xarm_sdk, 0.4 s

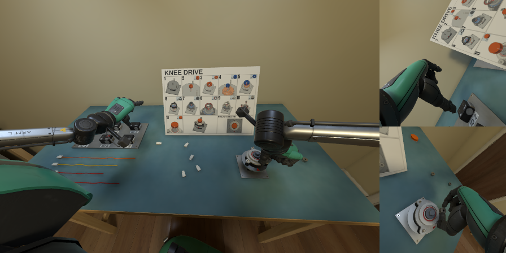R 444 -107 68, -1 0 -100, 67 -74 -1, 6, tips 15 31 107, 18 60 107, 6 43 66, -10 42 58, -22 41 53. L 459 437 131, 63 32 -70, -77 24 -59, 69, tips 15 12 123, 15 -101 125, 7 -43 75, -10 -40 66, -21 -39 60. Base. Head 22 36. Camera 136 34 451, 67 30 -68, 37 -93 -5
right.set_servo_cartesian([444.4, -107.3, 68.1, -179.7, 0.6, 42.0])
right.set_gripper_position(49)
right.move_thumb(14.5, 30.9, 107.1)
right.move_index(18.2, 59.5, 107.4)
right.move_middle(6.3, 43.5, 65.8)
right.move_ring(-9.9, 41.9, 58.3)
right.move_little(-22.1, 41.3, 53.3)
left.set_servo_cartesian([459.2, 436.5, 131.1, -140.2, 23.5, -88.5])
left.set_gripper_position(614)
left.move_thumb(15.2, 12.1, 123.0)
left.move_index(15.0, -101.1, 125.1)
left.move_middle(6.6, -43.3, 74.6)
left.move_ring(-9.7, -40.1, 66.2)
left.move_little(-21.2, -39.4, 60.0)
base.move(0.0, 0.0, 0.0)
head.move(22.0, 35.9)

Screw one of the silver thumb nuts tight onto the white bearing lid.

right.set_servo_cartesian([449.6, -109.1, 67.4, -179.4, 0.2, 95.4])
right.set_gripper_position(80)
right.move_thumb(15.4, 28.9, 106.9)
right.move_index(18.2, 61.3, 107.3)
right.move_middle(6.3, 43.5, 65.9)
right.move_ring(-10.0, 41.9, 58.3)
right.move_little(-21.9, 41.3, 53.5)
left.set_servo_cartesian([459.3, 435.6, 131.7, -140.2, 23.6, -88.5])
left.set_gripper_position(617)
left.move_thumb(15.2, 12.4, 123.4)
left.move_index(15.0, -105.2, 124.2)
left.move_middle(6.6, -43.3, 74.7)
left.move_ring(-9.7, -40.1, 65.5)
left.move_little(-21.0, -39.4, 60.0)
base.move(0.0, -0.2, 0.0)
